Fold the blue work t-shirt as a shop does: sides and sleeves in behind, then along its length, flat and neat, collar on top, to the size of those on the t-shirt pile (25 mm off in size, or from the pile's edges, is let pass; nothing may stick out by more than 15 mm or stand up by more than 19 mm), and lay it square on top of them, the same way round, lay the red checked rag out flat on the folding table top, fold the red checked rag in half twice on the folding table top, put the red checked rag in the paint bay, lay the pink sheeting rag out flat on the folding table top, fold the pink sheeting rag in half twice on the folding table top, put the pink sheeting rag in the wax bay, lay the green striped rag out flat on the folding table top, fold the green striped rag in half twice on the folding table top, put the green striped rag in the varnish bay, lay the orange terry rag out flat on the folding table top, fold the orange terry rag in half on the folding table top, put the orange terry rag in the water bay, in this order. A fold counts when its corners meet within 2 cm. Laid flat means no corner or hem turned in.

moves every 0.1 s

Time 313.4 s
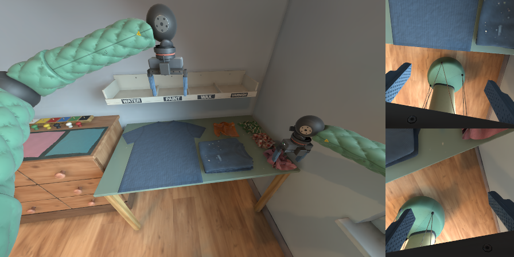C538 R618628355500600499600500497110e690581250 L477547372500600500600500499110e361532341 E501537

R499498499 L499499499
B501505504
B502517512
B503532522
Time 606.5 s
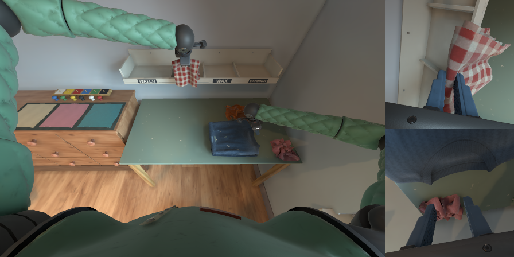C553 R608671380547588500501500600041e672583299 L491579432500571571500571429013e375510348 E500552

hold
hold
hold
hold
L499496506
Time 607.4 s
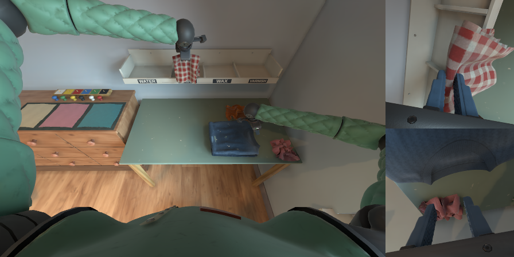C553 R608671381547588500501500600041e672583299 L491576443500570571500571430013e378510350 E500552

L499491534502500500500e517506510
L497493533e517507510
L497495533502500500500e518510511
L498497534503500500500e520511512
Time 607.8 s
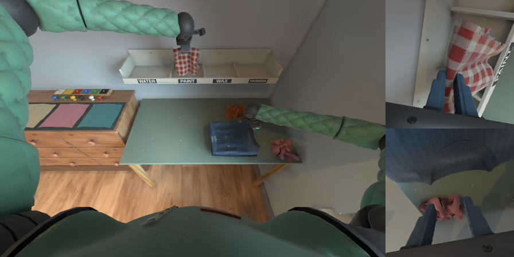C553 R607671380547588500501500600041e672583299 L491574458500569573500573431013e384511353 E500552

L499500536e523512513
L500502536502500500500
L500503536502500500500
L500504536503500500500
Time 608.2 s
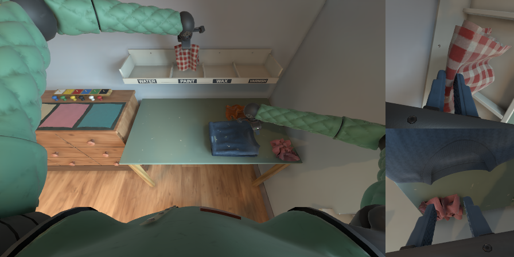C553 R607671380547588500501500600041e672583299 L491575475500567574500574433013e391515357 E500552

L499505534e527518513
L499507531502500499500e528517513
L498506528502500500500e527516511
L498508523502500500500
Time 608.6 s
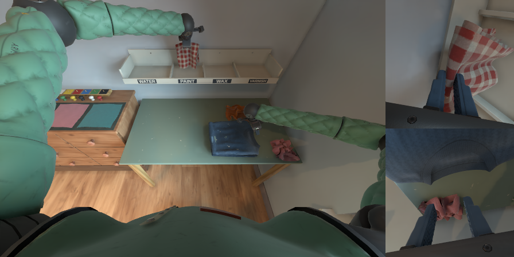C553 R607671380547588500501500600041e672583299 L491579490500565576500576435013e399520361 E500552

L498510520
L499511519
L499513518
L498515516
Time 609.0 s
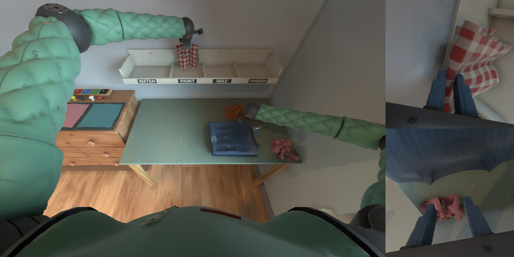C553 R607671380547588500501500600041e672583299 L491584499500564577500577436013e406526363 E500552

L499515513
L499513508
L499508504
L499503501
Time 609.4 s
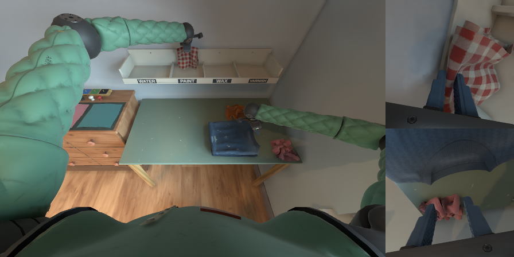C553 R607671380547588500501500600041e672583299 L491590504500564577500577436013e409531365 E500552

L499500498
hold
hold
hold
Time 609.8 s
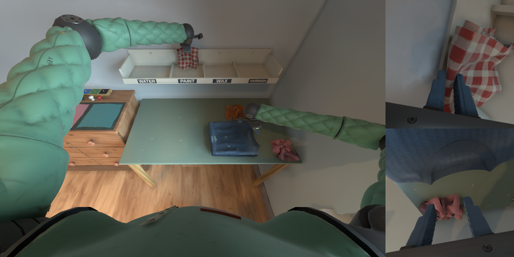C553 R607671380547588500501500600041e672583299 L491591504500564577500577436013e410531365 E500552

hold
hold
hold
hold
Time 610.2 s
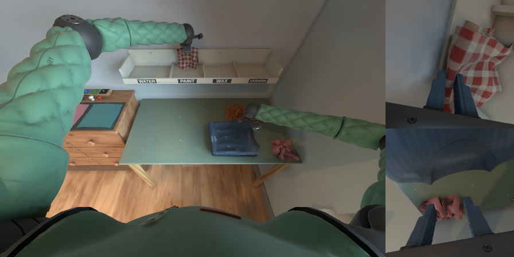C553 R607671380547588500501500600041e672583299 L491591504500564577500577436013e410531365 E500552

hold
hold
L499494500502500500500e514505503
L499489502504500500500e514503503
L499487503504500500500
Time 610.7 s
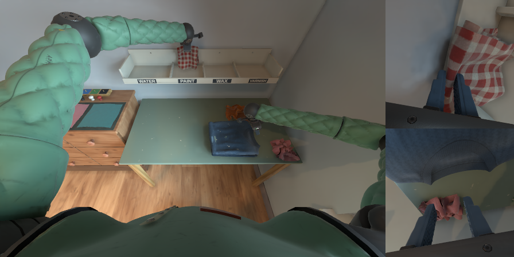C553 R607671380547588500501500600041e672583299 L491588505500561579500579439013e410530365 E500552

L499489503504500500500
L499492502
hold
L498498498
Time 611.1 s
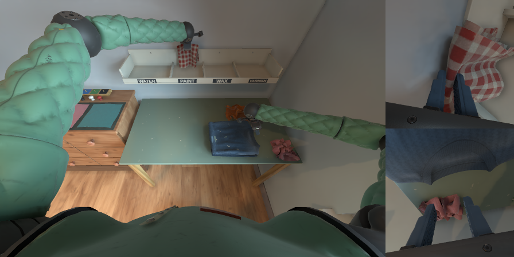C553 R607671380547588500501500600041e672583299 L491586506500559581500581441013e410529365 E500552

hold
hold
hold
hold
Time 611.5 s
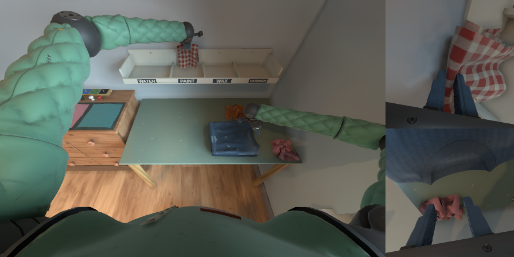C553 R607671380547588500501500600041e672583299 L491586506500559581500581441013e410529365 E500552

hold
hold
hold
hold
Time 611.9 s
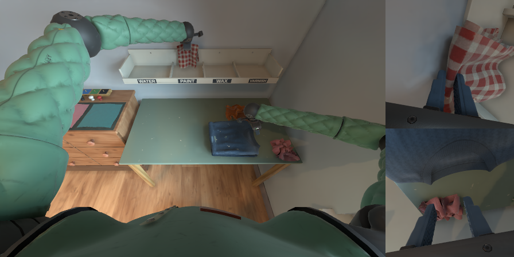C553 R607671380547588500501500600041e672583299 L491586506500559581500581441013e410529365 E500552

hold
hold
hold
hold
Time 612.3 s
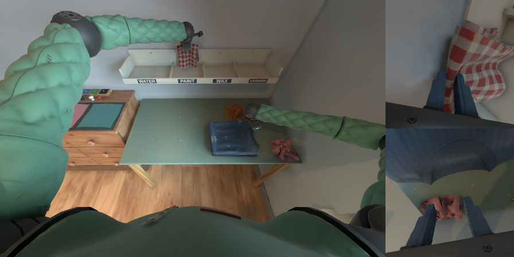C553 R607671380547588500501500600041e672583299 L491586506500559581500581441013e410529365 E500552

hold
hold
hold
hold
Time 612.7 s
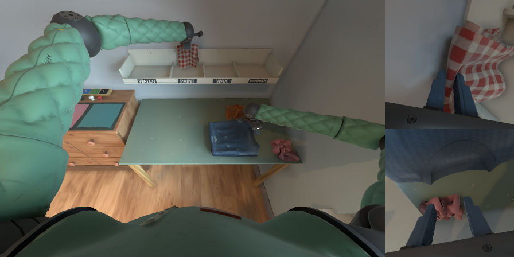C553 R607671380547588500501500600041e672583299 L491586506500559581500581441013e410529365 E500552

hold
hold
hold
L499499495
L499500492
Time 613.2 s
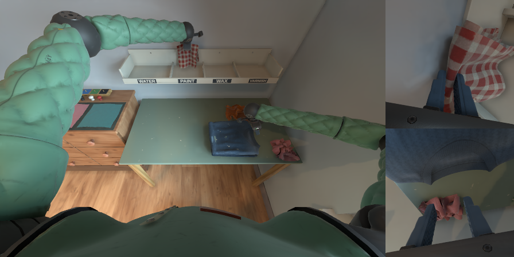C553 R607671380547588500501500600041e672583299 L491587506500559581500581441013e410529365 E500552

L498501489
L498501487
L499502485
L498502485
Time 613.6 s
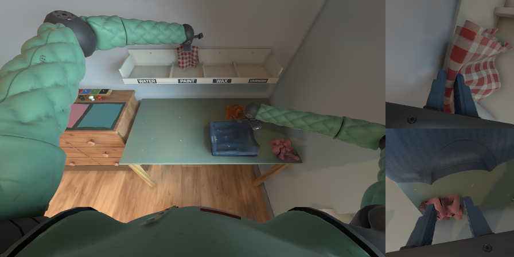C553 R607671380547588500501500600041e672583299 L491588501500559581500581441013e406529364 E500552

L499502485e503504501
L500503485e504503501
L499503486
L498505486499500500500
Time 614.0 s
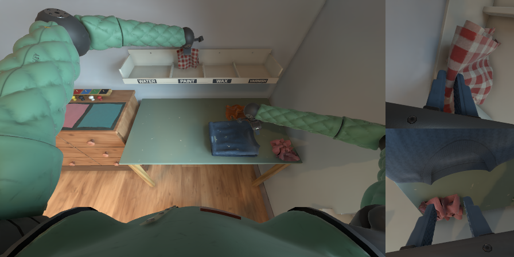C553 R607671380547588500501500600041e672583299 L491590495500559581500581441013e402527363 E500552

L499505486498500500500
L499506487498500500500
L499505489498500500500
L499504492
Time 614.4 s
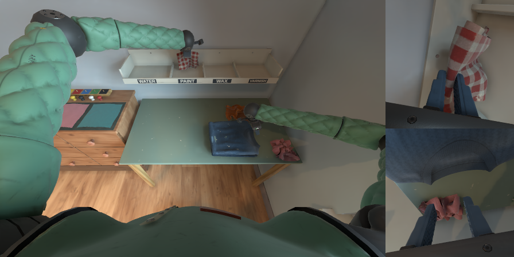C553 R607671380547588500501500600041e672583299 L491593490500561579500579439013e400528362 E500552

L499501495
hold
hold
hold
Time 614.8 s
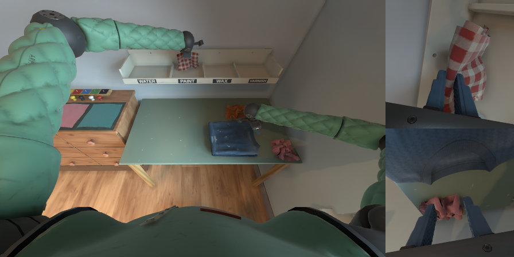C553 R607671380547588500501500600041e672583299 L491593489500561579500579439013e399528362 E500552

hold
hold
hold
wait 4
L499500495499500500500
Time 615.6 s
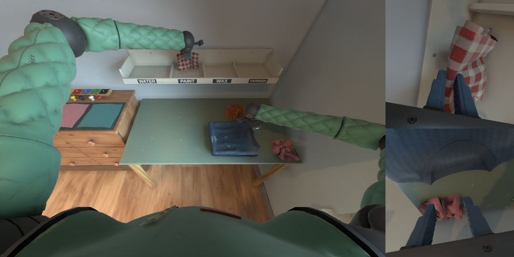C553 R607671380547588500501500600041e672583299 L491593489500562579500579438013e399528362 E500552

L498502491
L499505488498500500500
L499507487497500500500
L499508486497500500500
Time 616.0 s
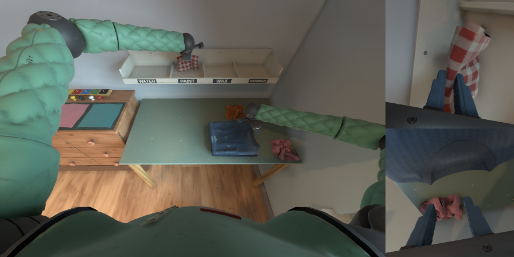C553 R607671380547588500501500600041e672583299 L491597485500564577500577436013e398529362 E500552

L499508486497500500500e505506502
L499509487496500499500e507505503
L499509487496500499500
L498510488496500500500
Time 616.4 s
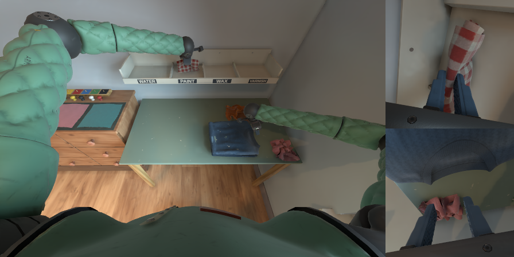C553 R607671380547588500501500600041e672583299 L491601479500568573500573432013e396529361 E500552

L498511489495500500500
L499511489495500500500
L499512489495500500500
L498513490495500500500
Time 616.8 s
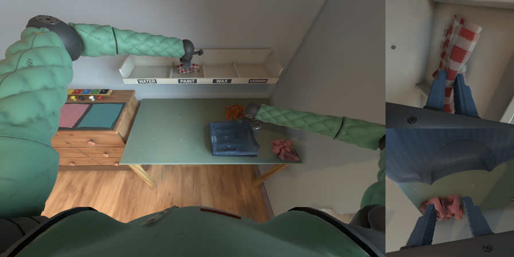C553 R607671380547588500501500600041e672583299 L491607475500574568500568426013e395531361 E500552

L498514490494500500500
L499513491494500500500
L499512493494500500500
L499510494495500500500e513508505
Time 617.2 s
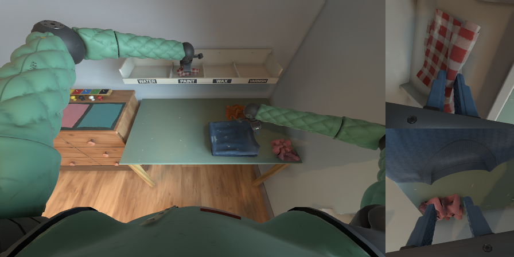C553 R607671380547588500501500600041e672583299 L491614472500579561500561421013e395533361 E500552

L499507495496500500500
L499502497
hold
hold
L499502497
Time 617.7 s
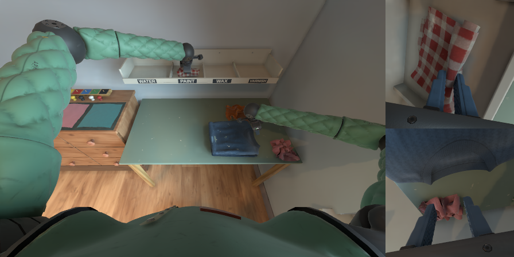C553 R607671380547588500501500600041e672583299 L491615472500581559500559419013e396533362 E500552

L499506496
L498508496499500500500
L498507496
L499507496
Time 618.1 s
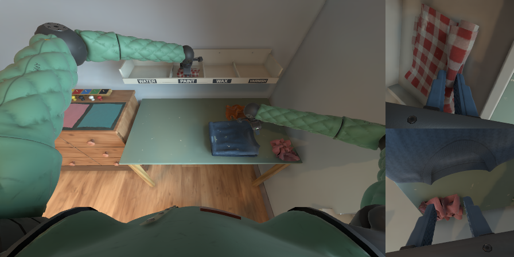C553 R607671380547588500501500600041e672583299 L491619471500582558500558418014e396535362 E500552

L499507496
hold
hold
hold
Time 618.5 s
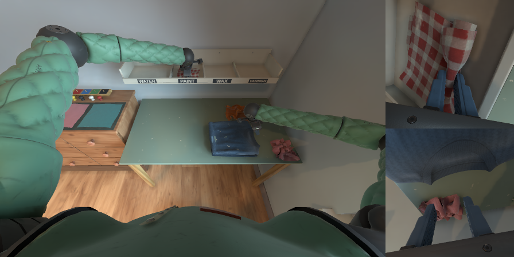C553 R607671380547588500501500600041e672583299 L491621470500582558500558418013e396536362 E500552

hold
L499498500499500500514
L499498502499500500512
L499497503
